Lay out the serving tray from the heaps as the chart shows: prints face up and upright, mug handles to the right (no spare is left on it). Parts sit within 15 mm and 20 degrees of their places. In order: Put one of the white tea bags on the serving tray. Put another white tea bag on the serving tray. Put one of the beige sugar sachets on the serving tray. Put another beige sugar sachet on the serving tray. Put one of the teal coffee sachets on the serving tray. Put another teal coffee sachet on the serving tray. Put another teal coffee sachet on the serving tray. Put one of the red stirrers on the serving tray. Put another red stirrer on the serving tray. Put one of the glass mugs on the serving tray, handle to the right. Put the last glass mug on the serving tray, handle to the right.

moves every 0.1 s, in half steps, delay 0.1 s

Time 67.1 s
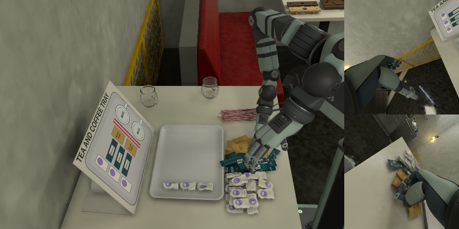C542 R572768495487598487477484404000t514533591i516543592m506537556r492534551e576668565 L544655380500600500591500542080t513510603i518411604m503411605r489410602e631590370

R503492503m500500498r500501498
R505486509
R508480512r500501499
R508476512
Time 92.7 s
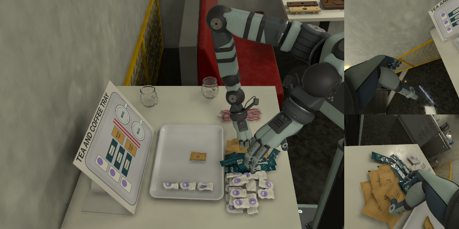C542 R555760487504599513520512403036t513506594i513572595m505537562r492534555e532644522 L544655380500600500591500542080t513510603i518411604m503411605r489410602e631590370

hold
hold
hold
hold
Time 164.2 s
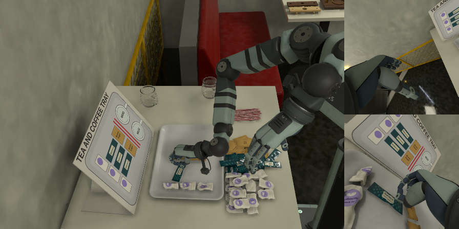C542 R486762466458591504416460537000t513534590i517541591m505538554r492536548e540693519 L544655380500600500591500542080t513510603i518411604m503411605r489410602e631590370

hold
hold
hold
hold
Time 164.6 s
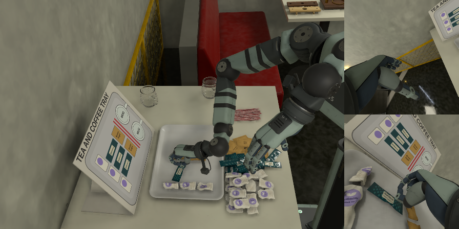C542 R486762466458591504416460537000t513534590i517541591m505538554r492536548e540693519 L544655380500600500591500542080t513510603i518411604m503411605r489410602e631590370

hold
hold
hold
hold
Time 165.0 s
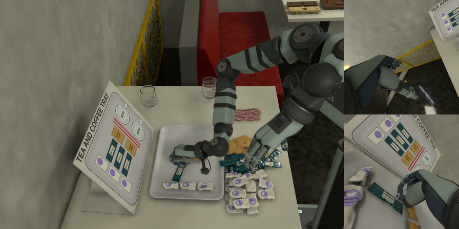C542 R486762466458591504416460537000t513534590i517541591m505538555r492536548e540693519 L544655380500600500591500542080t513510603i518411604m503411605r489410602e631590370

hold
hold
hold
hold
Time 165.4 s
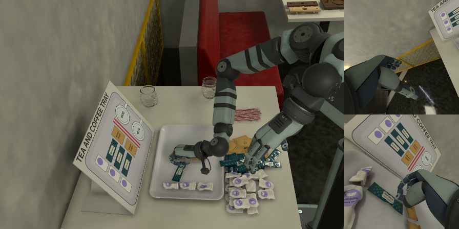C542 R486762466458591504416460537000t513534590i517541591m505538555r492536548e540693519 L544655380500600500591500542080t513510603i518411604m503411605r489410602e631590370

hold
hold
hold
hold
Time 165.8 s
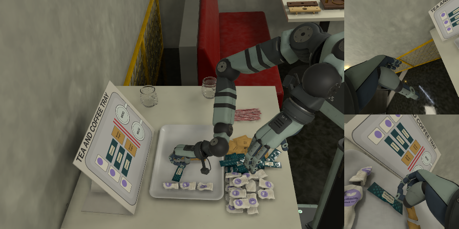C542 R486762466458591504416460537000t513534590i517541591m505538555r492536548e540693519 L544655380500600500591500542080t513510603i518411604m503411605r489410602e631590370

hold
hold
hold
hold
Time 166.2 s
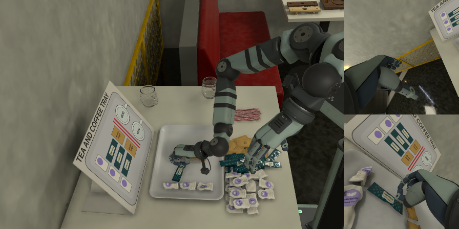C542 R486762466458591504416460537000t513534590i517541591m505538554r492536548e540693519 L544655380500600500591500542080t513510603i518411604m503411605r489410602e631590370

hold
hold
hold
hold
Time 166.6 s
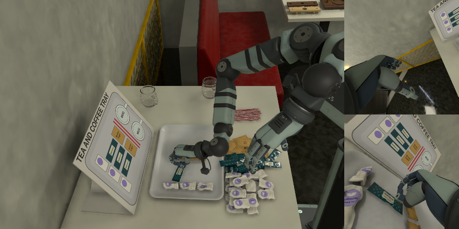C542 R486762466458591504416460537000t513534590i517541591m505538554r492536548e540693519 L544655380500600500591500542080t513510603i518411604m503411605r489410602e631590370

hold
hold
hold
hold
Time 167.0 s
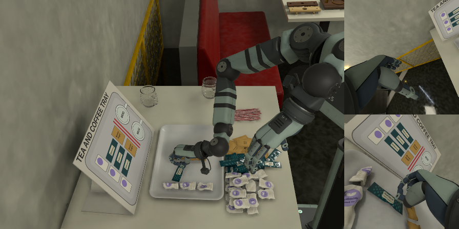C542 R486762466458591504416460537000t513534590i517541591m505538554r492536548e540693519 L544655380500600500591500542080t513510603i518411604m503411605r489410602e631590370

hold
hold
hold
hold
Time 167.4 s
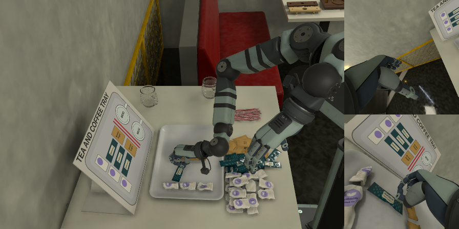C542 R486762466458591504416460537000t513534590i517541591m505538555r492536548e540693519 L544655380500600500591500542080t513510603i518411604m503411605r489410602e631590370

hold
hold
hold
hold
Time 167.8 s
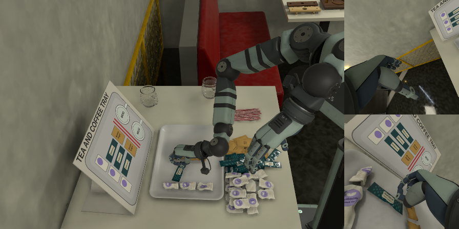C542 R486762466458591504416460537000t513534590i517541591m505538554r492536548e540693519 L544655380500600500591500542080t513510603i518411604m503411605r489410602e631590370

hold
hold
hold
hold
